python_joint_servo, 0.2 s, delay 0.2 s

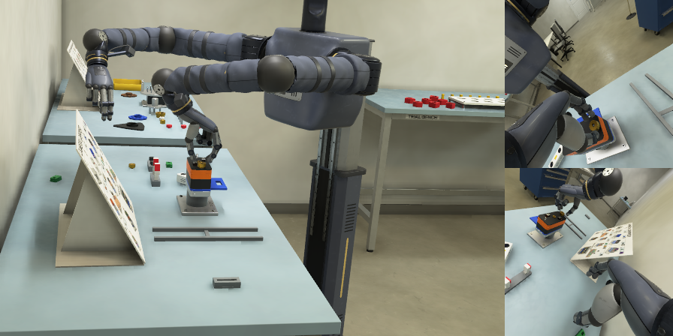R joints 92 61 -91 83 121 -69 -57, 558 -305 1068, 0 0 -100, 30 96 0, 76, tips 15 3 125, 23 92 126, 6 95 125, -10 40 66, -21 39 60. L joints 93 10 -103 79 123 -104 -132, 442 40 1009, 1 0 -100, 94 -34 1, 26, tips 14 -26 124, 24 -67 125, 6 -67 125, -10 -40 66, -22 -39 60. Torso joints 750. Base. Camera 1465 1550 1490, -60 -76 -27, -79 60 8
right.servo_j([1.612, 1.071, -1.591, 1.450, 2.113, -1.198, -0.988])
right.gripper.move(0.076)
right.move_thumb(0.015, 0.003, 0.125)
right.move_index(0.023, 0.092, 0.126)
right.move_middle(0.006, 0.095, 0.125)
right.move_ring(-0.010, 0.040, 0.066)
right.move_little(-0.021, 0.039, 0.060)
left.servo_j([1.630, 0.176, -1.800, 1.371, 2.142, -1.808, -2.305])
left.gripper.move(0.026)
left.move_thumb(0.014, -0.026, 0.124)
left.move_index(0.024, -0.067, 0.125)
left.move_middle(0.006, -0.067, 0.125)
left.move_ring(-0.010, -0.040, 0.066)
left.move_little(-0.022, -0.039, 0.060)
torso.move(0.750)
base.move(0.000, 0.000, 0.000)

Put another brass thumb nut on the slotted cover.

right.servo_j([1.486, 1.131, -1.589, 1.406, 2.200, -1.441, -1.573])
right.gripper.move(0.043)
right.move_thumb(0.015, 0.020, 0.124)
right.move_index(0.024, 0.075, 0.126)
right.move_middle(0.006, 0.075, 0.125)
right.move_ring(-0.010, 0.040, 0.065)
left.servo_j([1.682, 0.370, -1.797, 1.332, 2.245, -1.779, -2.148])
left.move_little(-0.021, -0.039, 0.060)
torso.move(0.751)
